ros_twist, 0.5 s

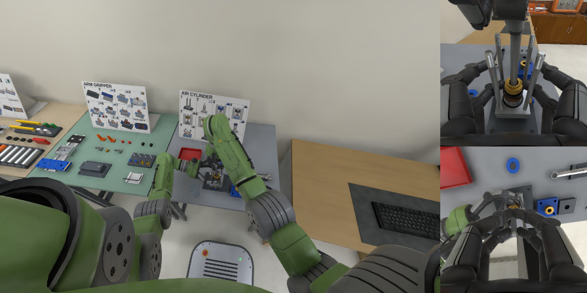R 476 78 183, 0 0 -100, -14 -99 0, 0, tips 18 -6 144, 18 5 143, -18 11 145, -18 -11 146. L 459 82 101, 0 -97 -26, -100 0 0, 74, tips 18 45 147, 18 -45 147, -18 -22 146, -18 22 147. Base. Camera 106 12 836, 58 8 -81, 14 -99 0

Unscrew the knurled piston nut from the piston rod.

right_twist: {linear: {x: -0.004, y: -0.012, z: -0.001}, angular: {x: 0.00, y: 0.00, z: -0.69}}
right_gripper: {position: 0.000}
right_thumb: {thumb_x: 0.000, thumb_y: -0.007, thumb_z: 0.003}
right_index: {index_x: 0.000, index_y: 0.009, index_z: 0.008}
right_middle: {middle_x: 0.000, middle_y: 0.006, middle_z: 0.005}
right_ring: {ring_x: 0.000, ring_y: -0.006, ring_z: 0.005}
left_twist: {linear: {x: 0.000, y: 0.000, z: 0.000}, angular: {x: 0.00, y: 0.00, z: 0.00}}
left_gripper: {position: 0.074}
left_thumb: {thumb_x: 0.000, thumb_y: 0.000, thumb_z: 0.000}
left_index: {index_x: 0.000, index_y: 0.000, index_z: 0.000}
left_middle: {middle_x: 0.000, middle_y: 0.000, middle_z: 0.000}
left_ring: {ring_x: 0.000, ring_y: 0.000, ring_z: 0.000}
cmd_vel: {linear: {x: 0.000, y: 0.000}, angular: {z: 0.000}}
